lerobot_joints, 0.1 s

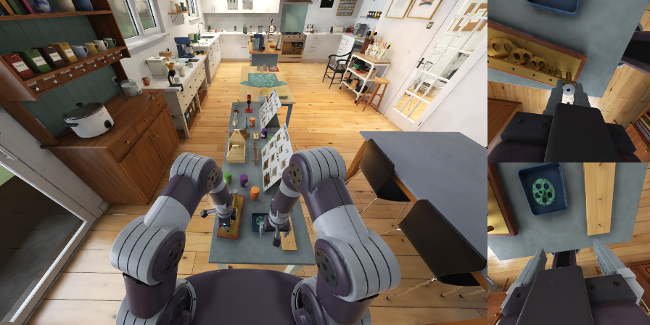R joints -12 16 40 116 1 8 11, 324 -131 134, 0 0 -100, 0 -100 0, 94. L joints -19 26 41 98 -1 15 -72, 378 82 104, 0 0 -100, -100 2 0, 24. Torso joints 807. Base. Camera 25 0 867, 72 0 -70, 0 -100 0
{"right_j1.pos": -12.4, "right_j2.pos": 16.4, "right_j3.pos": 40.1, "right_j4.pos": 115.6, "right_j5.pos": 1.1, "right_j6.pos": 7.9, "right_j7.pos": 11.4, "right_grip.pos": 100, "left_j1.pos": -18.8, "left_j2.pos": 26.3, "left_j3.pos": 41.3, "left_j4.pos": 97.5, "left_j5.pos": -0.5, "left_j6.pos": 14.7, "left_j7.pos": -71.6, "left_grip.pos": 26, "t1.pos": 807.2, "forward.pos": 0.0, "left.pos": 0.0, "turn_left.pos": 0.0}

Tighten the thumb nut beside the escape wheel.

{"right_j1.pos": -12.4, "right_j2.pos": 16.3, "right_j3.pos": 40.2, "right_j4.pos": 115.6, "right_j5.pos": 1.2, "right_j6.pos": 7.8, "right_j7.pos": 11.4, "right_grip.pos": 100, "left_j1.pos": -18.8, "left_j2.pos": 26.3, "left_j3.pos": 41.1, "left_j4.pos": 97.9, "left_j5.pos": -0.5, "left_j6.pos": 14.5, "left_j7.pos": -100.6, "left_grip.pos": 22, "t1.pos": 807.3, "forward.pos": 0.0, "left.pos": -0.1, "turn_left.pos": 0.0}
